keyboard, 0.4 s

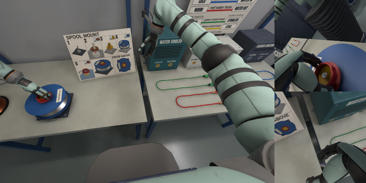R 34 345 479, -67 62 -41, 53 79 32, 50, tips 13 8 105, 20 71 105, 5 71 106. L -501 485 300, 2 100 1, -97 2 23, 52, tips 13 -9 104, 20 -73 106, 5 -74 105. Base. Camera 609, 1 83 56, 100 -1 0

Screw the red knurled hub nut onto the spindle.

R> x1 L> d2 r1 w2 e45 x15
